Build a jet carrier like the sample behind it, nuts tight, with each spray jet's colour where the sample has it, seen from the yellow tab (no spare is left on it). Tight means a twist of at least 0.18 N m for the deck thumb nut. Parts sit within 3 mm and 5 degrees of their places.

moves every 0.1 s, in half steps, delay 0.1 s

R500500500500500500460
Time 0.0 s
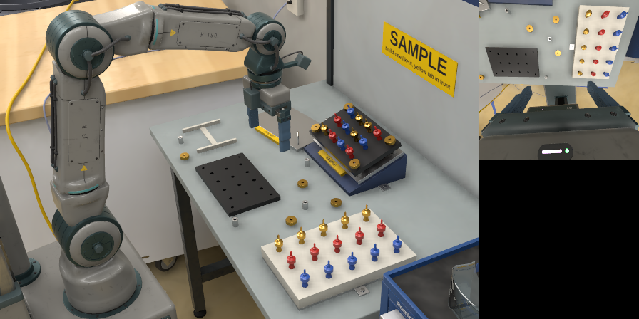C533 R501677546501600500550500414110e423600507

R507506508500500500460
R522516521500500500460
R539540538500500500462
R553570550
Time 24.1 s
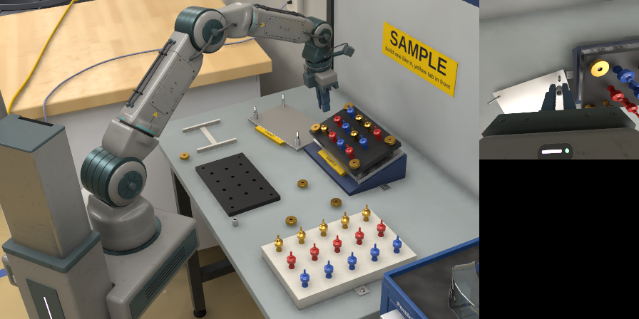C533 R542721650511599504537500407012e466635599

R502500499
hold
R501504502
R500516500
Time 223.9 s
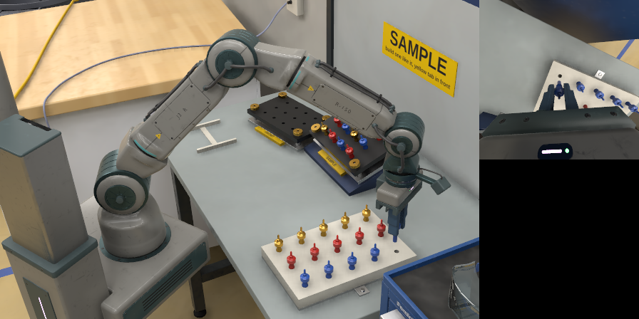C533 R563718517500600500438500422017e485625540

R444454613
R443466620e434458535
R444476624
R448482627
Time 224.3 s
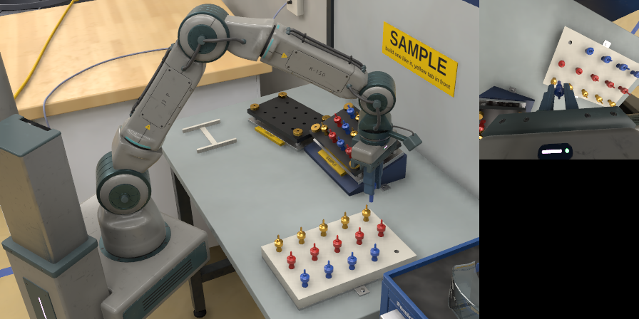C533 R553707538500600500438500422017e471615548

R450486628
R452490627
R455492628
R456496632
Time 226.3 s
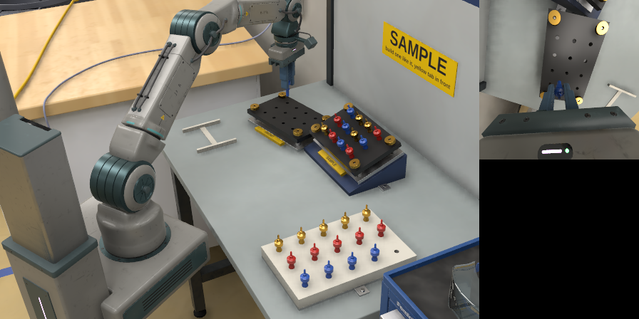C533 R516713674500600500438500422017e463640606

R499520520
hold
hold
hold
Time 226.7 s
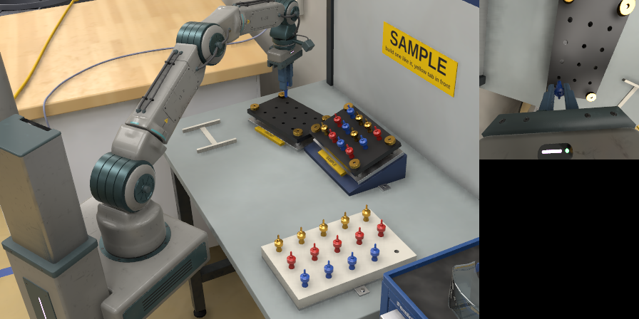C533 R516718681500600500438500422017e464648610

hold
R504514498
R507528497
R507534497
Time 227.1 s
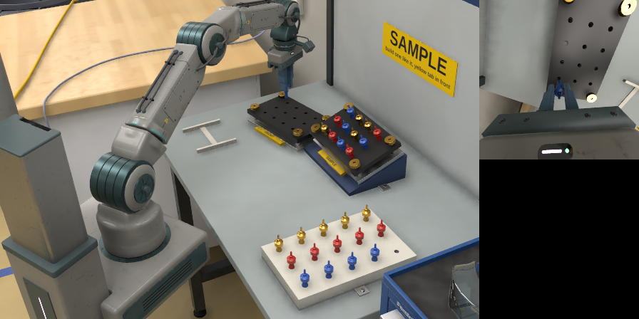C533 R516720681500600500438500422017e464648610

R502530499
R500530500
R500538500
R500524500
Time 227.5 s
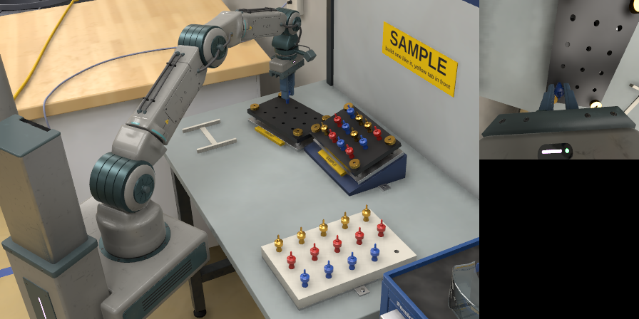C533 R517727680500600500438500422017e465650611

hold
hold
hold
R500500500500500500511
hold
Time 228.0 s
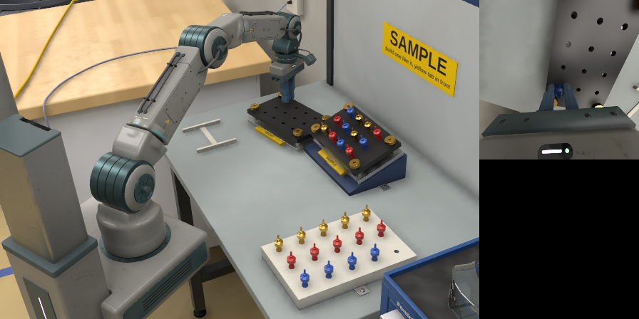C533 R517728680500600500438500422017e465650611

hold
hold
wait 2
R500478500
R500458496
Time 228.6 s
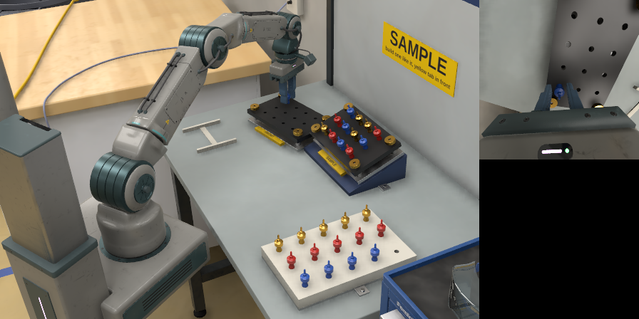C533 R517728680500600500438500422028e465650611

R507442474500500500500
R515442446
R526448414
R530460388
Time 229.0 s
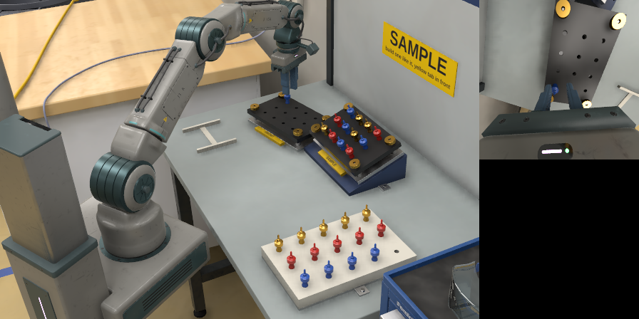C533 R519717673500600500438500422028e464643607

R532470377
R533478374
R533484374
R535488374
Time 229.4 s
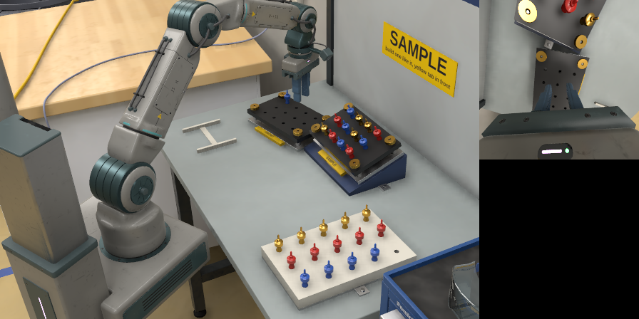C533 R526711648500600501438501422028e463628593

R535490374
R535492374
R533494372
R534496372e508476441
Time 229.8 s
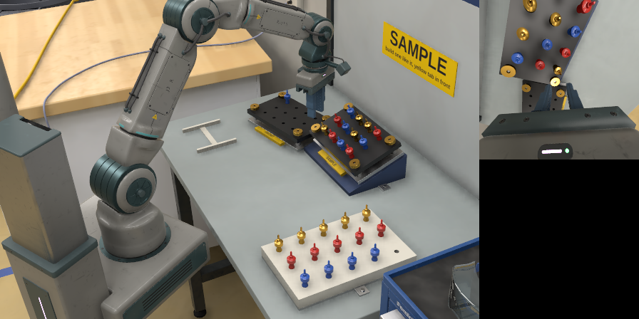C533 R533709621500600500438500422028e463619579

R535500374
R535502374
R533502374
R533504372
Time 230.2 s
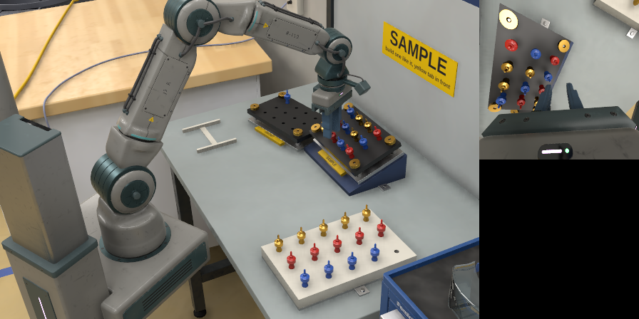C533 R541709595500600500438500422028e465615568

R535506374
R535508374
R535510374
R535512374
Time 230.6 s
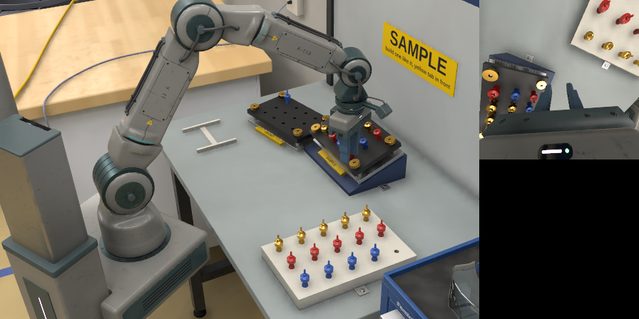C533 R548711568500600500438500422028e468614559

R534516376
R532522377
R532528381
R528534394500502500500
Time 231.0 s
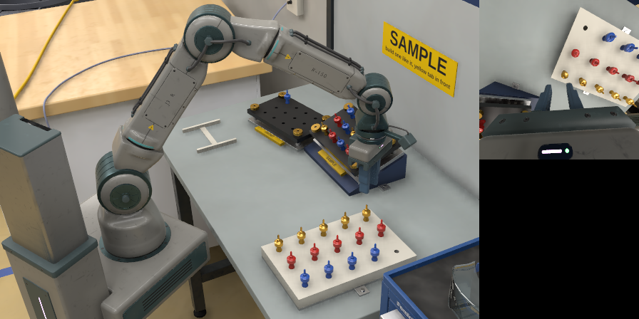C533 R555714543500600500438500422028e475617550

R521536425
R512534456
R507520484
hold
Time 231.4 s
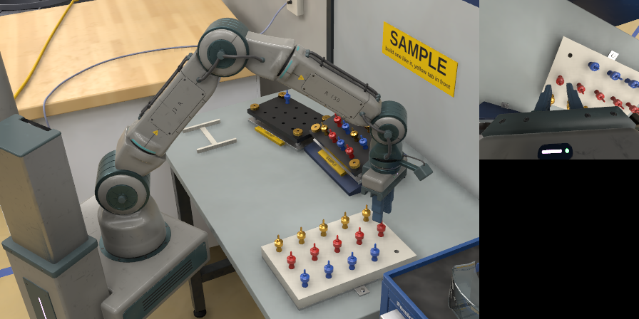C533 R559722529499600500437500422028e482622544

R498500501
hold
R500502500
R499510498
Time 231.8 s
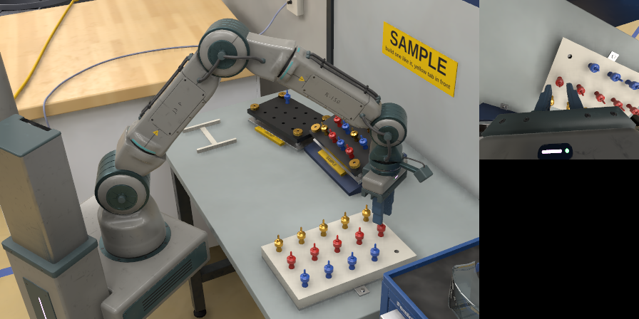C533 R559722528500600500437500422028e482622544

R499522498
R499532498
R500538500
R499534498
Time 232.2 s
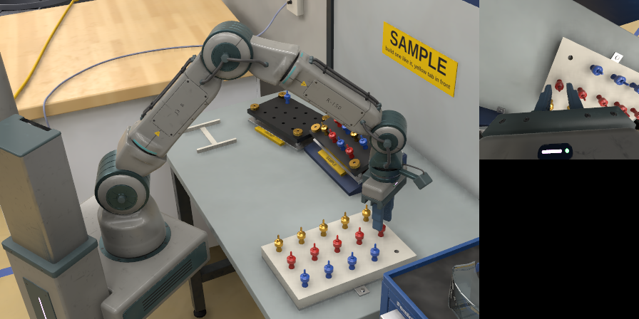C533 R559727528500600500437500422028e484624544

R499526498
R500514500
R500504500
hold
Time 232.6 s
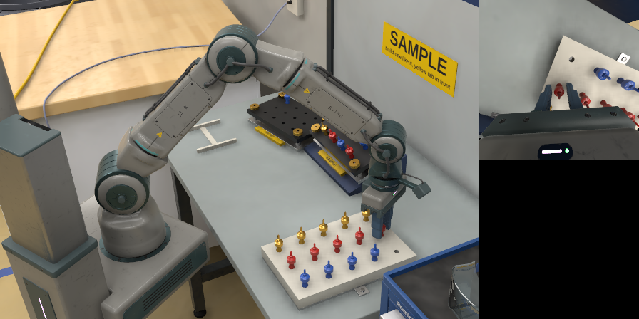C533 R559732528500600500437500422028e486626544

R500498500500500500471
R500500500
hold
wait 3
R500478500
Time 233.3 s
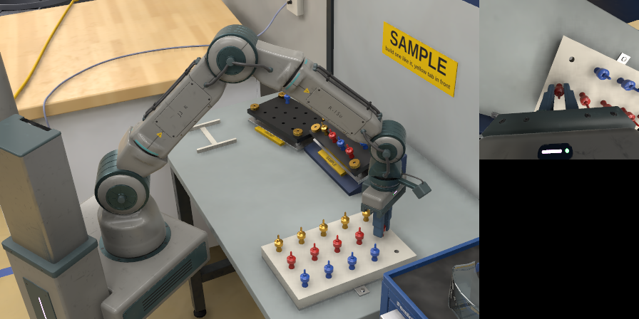C533 R559731528500600500437500422017e486626544

R498454501
R495426509
R491414525
R481420559
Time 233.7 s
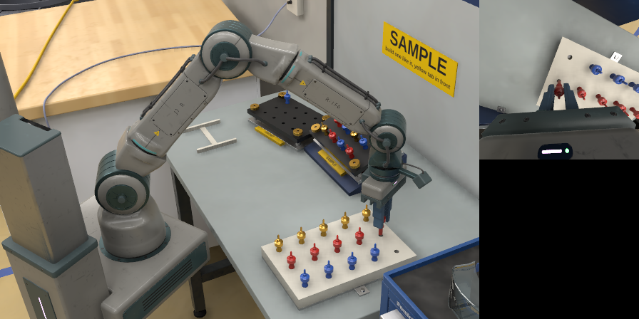C533 R558723528500600500437500422017e482622544

R468436593
R460456615
R457468623500498500500
R458480625
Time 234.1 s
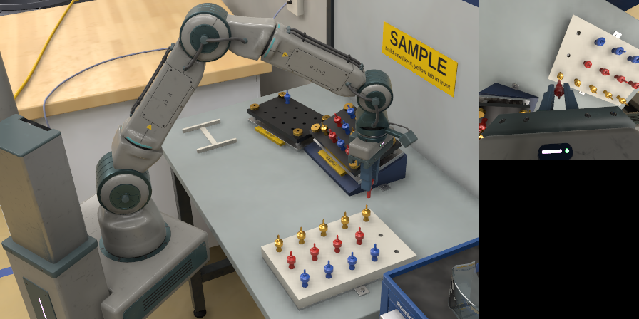C533 R553709545500600500437500422017e472615550

R458486625e466486529
R458492625
R457494623
R456498626
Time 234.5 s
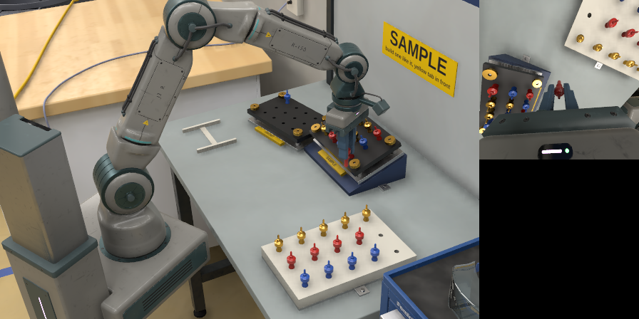C533 R544706571500600500438500422017e464612557

R457500628
R459502627
R458504625501498502500
R458506625
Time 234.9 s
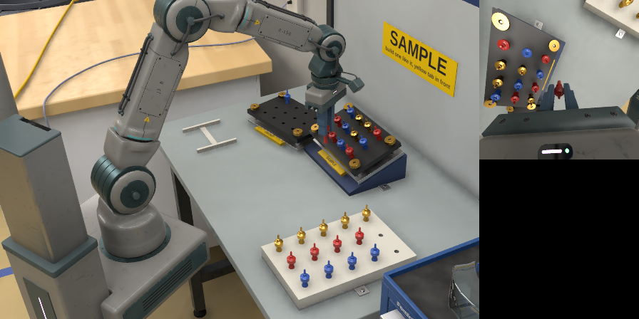C533 R535706598500600500438500422017e460612565

R458508625
R456510626500500500500
R456512626
R458514625
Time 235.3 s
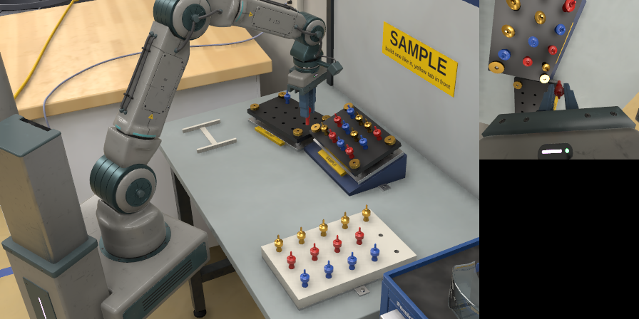C533 R525707624499600500438499421017e459616576

R460516624
R460520624500498500500
R457522623
R459526618
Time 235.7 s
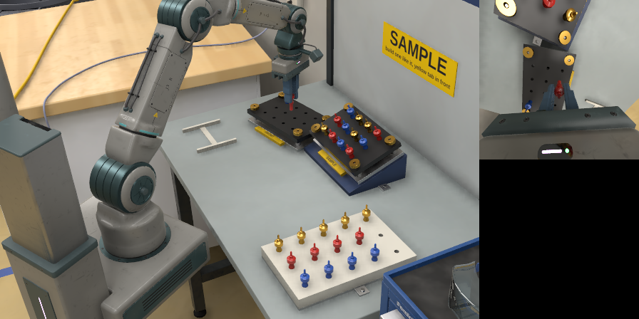C533 R517711650499600499438499421017e459623590

R464528607
R474530580
R483528550
R493516520
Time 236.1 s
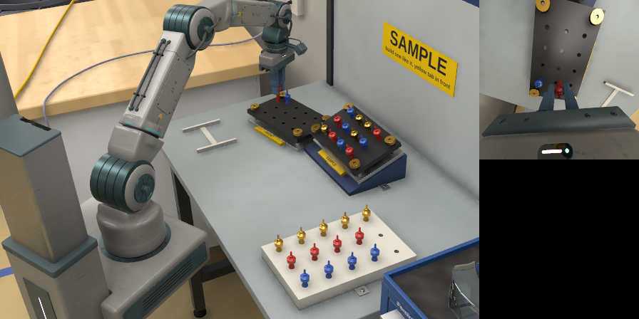C533 R509716670499600499439499421017e459635603

hold
R500498500
R500498500
R500502500
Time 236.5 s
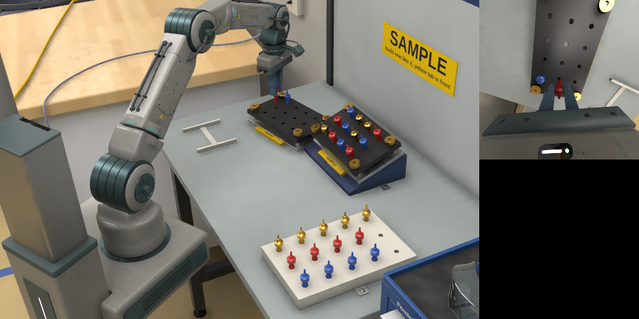C533 R508719674499600500439500421017e459637605

R500514500
R500524500
R500530500
R500530500
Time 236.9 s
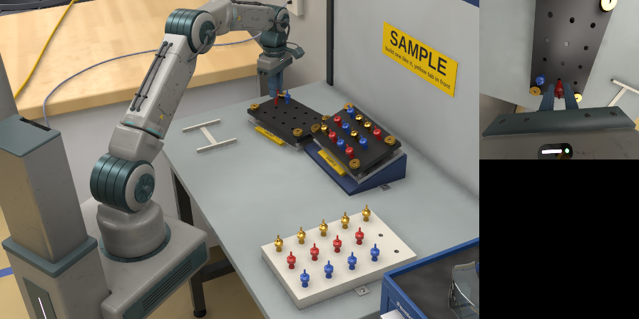C533 R508721674499600500439499421017e459638605

R500530500
R500530500
R500520500
hold
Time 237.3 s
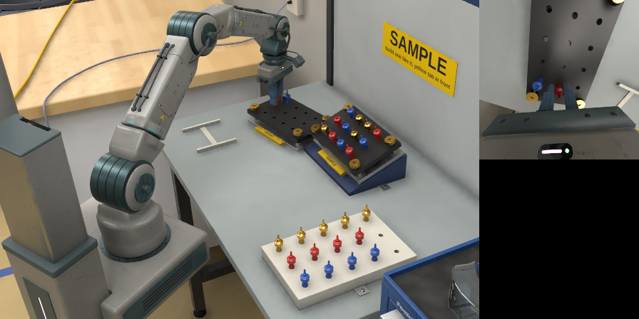C533 R508727674499600500439499421017e460640607

hold
hold
R500500500500500500511
hold
hold
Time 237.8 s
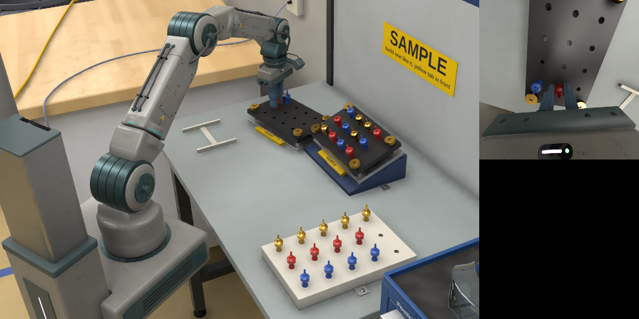C533 R508729674499600500439499421025e460640607

hold
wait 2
R502480499
R502458495
R507440475
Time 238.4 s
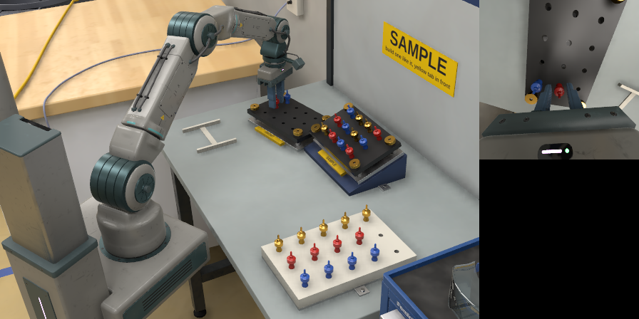C533 R508728674499600500439499421028e460640607

R515440451
R528448420
R535458395
R539468383
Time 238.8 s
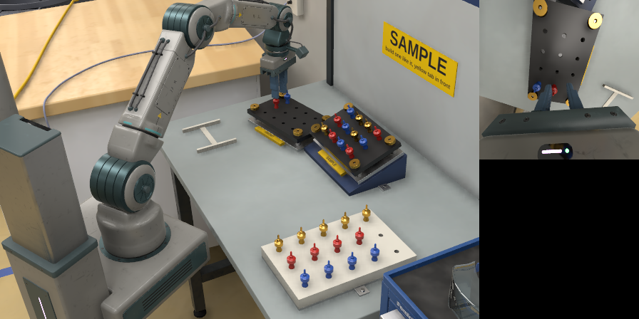C533 R511716665500600500439500421028e459631599

R540478380500502500500
R541486378
R541488378
R539490378
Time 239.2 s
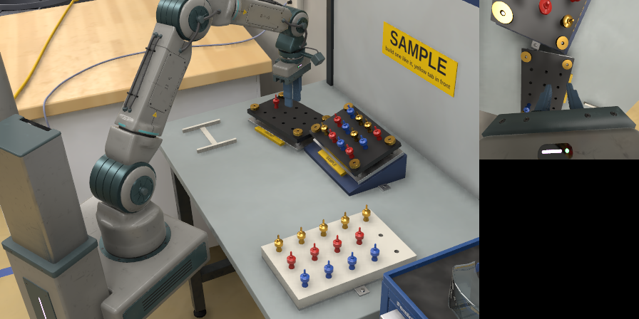C533 R520711640500600500438500421028e459620585

R540494380e506472439
R541496378e508478441
R541498378
R539500378
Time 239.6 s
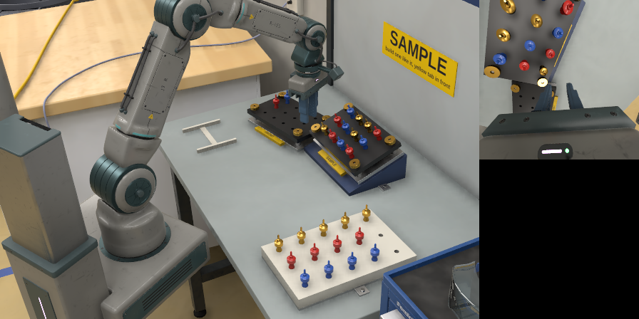C533 R528709615500600500438500421028e460614572

R540502380499502498500
R541506378
R541508378
R542510380500500500500
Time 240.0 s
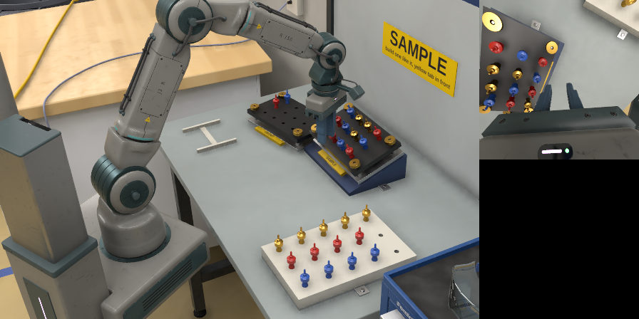C533 R537710590500600500438500422028e462612563

R542512380
R540516380
R538522381
R537530388
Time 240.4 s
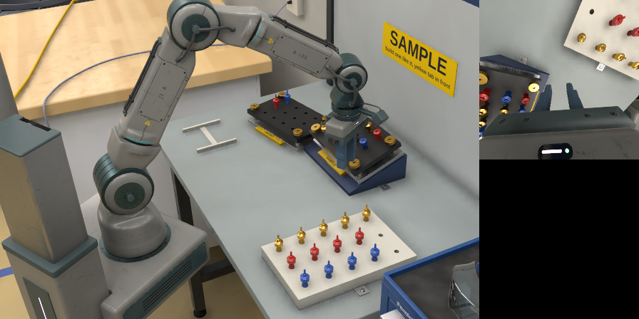C533 R545712565500600500438500422028e467613556

R535536400
R525536429
R514534460
R505520485
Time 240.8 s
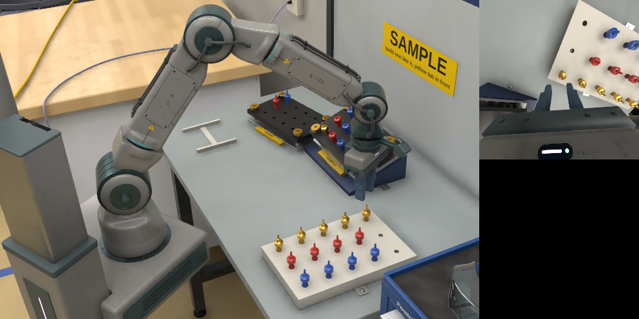C533 R552719544500600500438500422028e475617549

hold
hold
R499500503500502500500
hold
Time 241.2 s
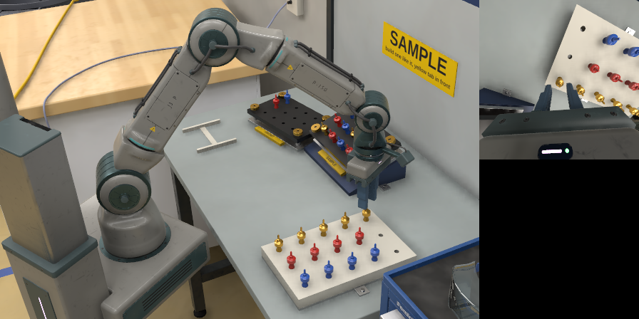C533 R553722542500600500437500422028e477618549

R500500500
R500502500
R499510498
R499520498
R499532498
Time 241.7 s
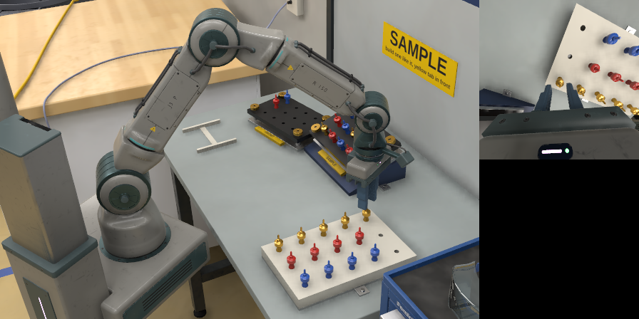C533 R553723542500600500437500422028e477619549

R499538498
R500534500
R500526500
R500514500
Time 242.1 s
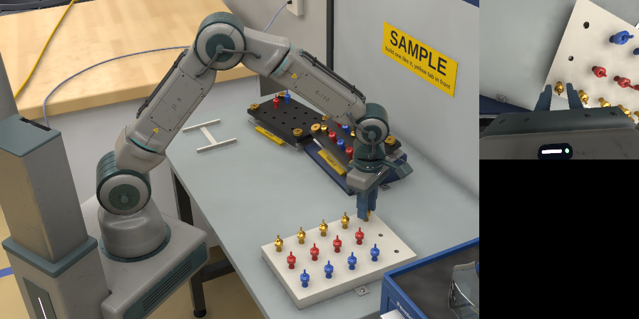C533 R553730542500600500437500422028e480621549

hold
hold
R500500500500500500471
hold
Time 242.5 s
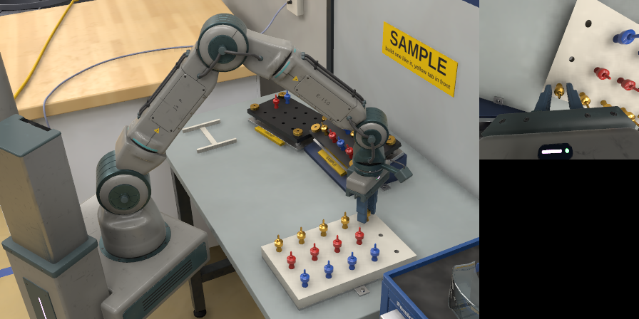C533 R553731542500600500437500422028e481622549

hold
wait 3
R500478500
R500456500
R496438506
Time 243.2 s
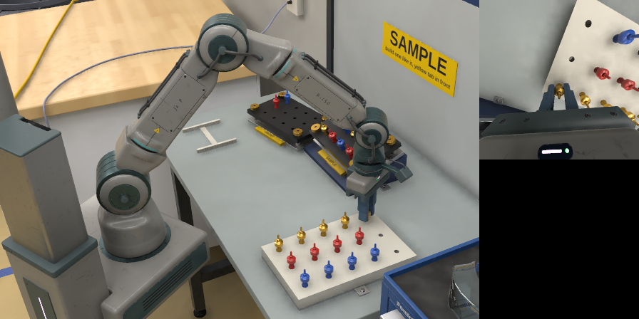C533 R553730542500600500437500422017e480621549

R490436517
R476442547500498500500
R461454579
R451466604
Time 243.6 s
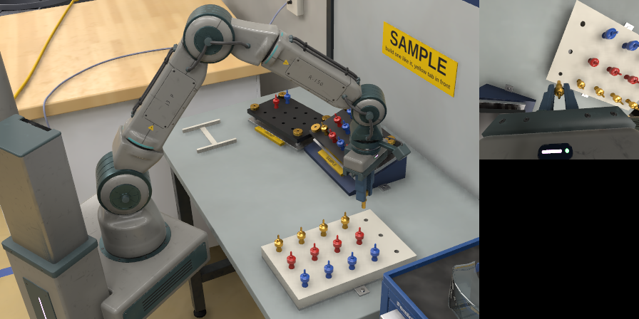C533 R551718546500600500437500422017e473616550

R449474613
R451480619
R454484622500498500500
R459488622
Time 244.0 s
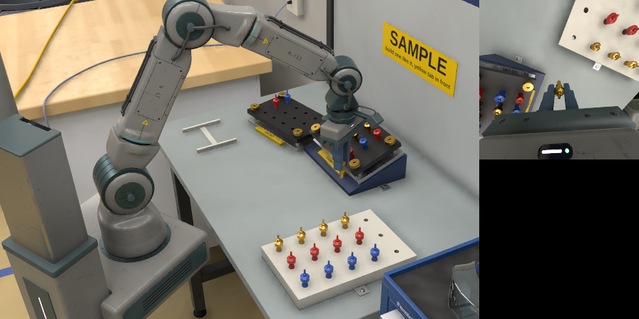C533 R540712569501600500437500422017e463611557

R461488622
R463490623
R467494626500498500500
R472496628e504516542
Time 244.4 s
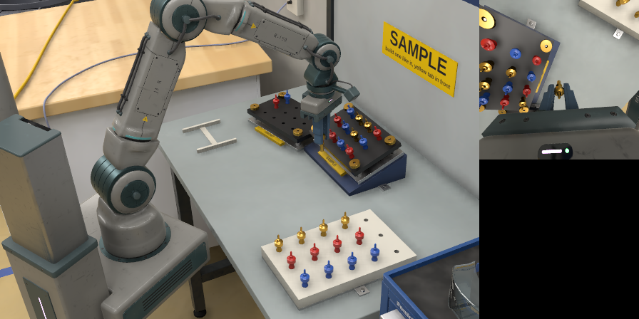C533 R532709594501600500438500421017e458611565

R474498627
R477500626
R478502627501498502500
R483504628
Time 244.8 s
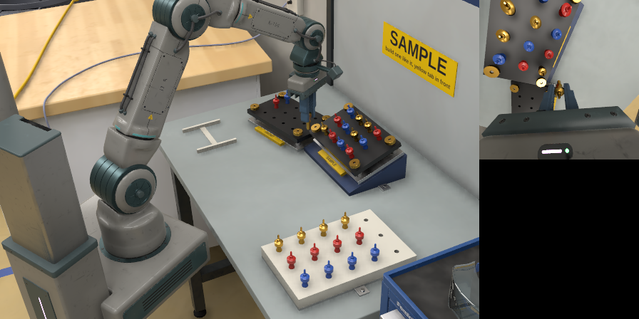C533 R526709621501600499439500421017e459615575

R485506629502498499500
R490510629
R493514628
R497524620500498500500
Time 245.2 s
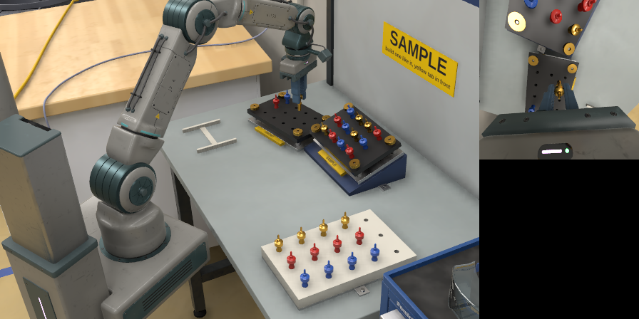C533 R523710648500600500440500420017e462625589

R499530608
R503534576
R505532543
R502520516
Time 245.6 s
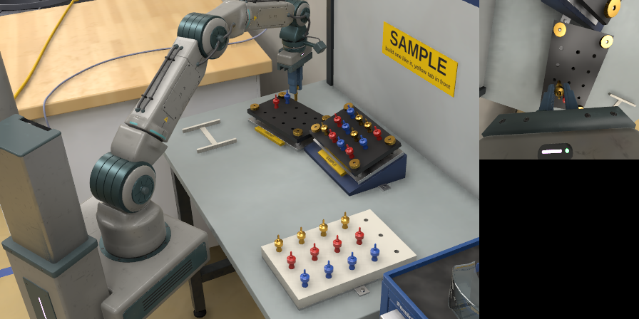C533 R522716670500600499440499420017e467641603

R500506504
hold
hold
R502514499
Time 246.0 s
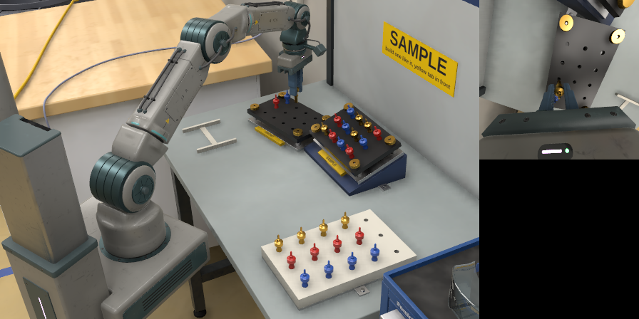C533 R522719672500600500440500420017e467644605

R500526500
R500532500
R500528500
R500530500
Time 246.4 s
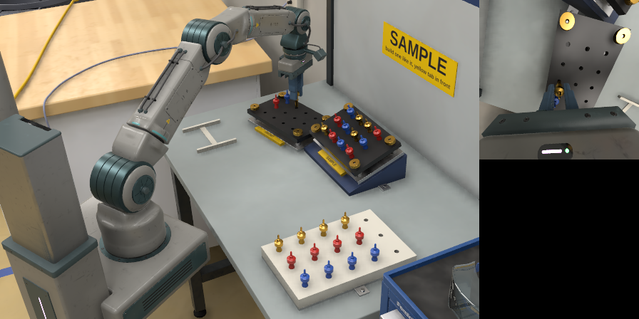C533 R523723672500600500440500420017e468645606

R500532500
R500520500
R500506500
hold
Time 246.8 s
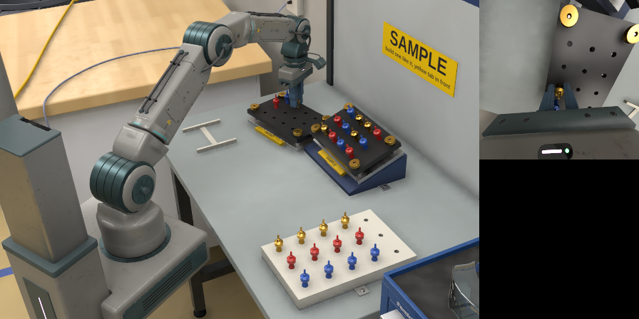C533 R523729672500600500440500420017e468647607

hold
R500500500500500500511
hold
hold
hold
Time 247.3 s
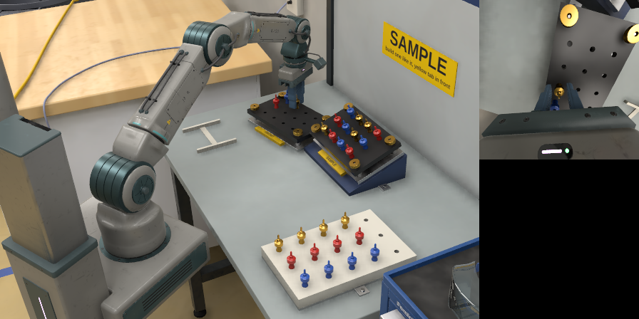C533 R523729672500600500440500420028e468646607

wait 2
R500478500
R502458495
R510440477
R519440451
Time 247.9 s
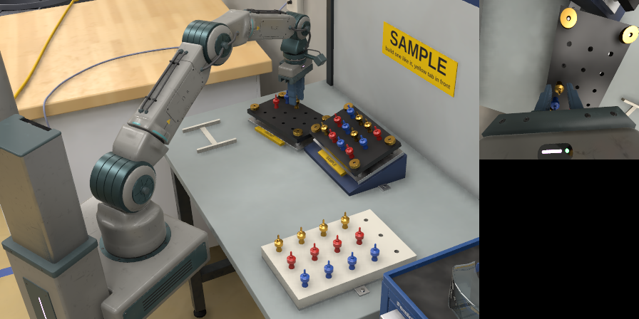C533 R523724672500600500440500420028e468645606

R531444421
R538454396
R539464383
R535472378
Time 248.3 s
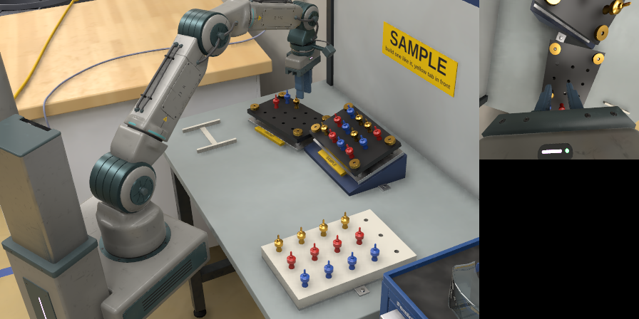C533 R528713657501600500440500420028e468634596

R532478377500498500500
R530482376
R527486375
R523490374
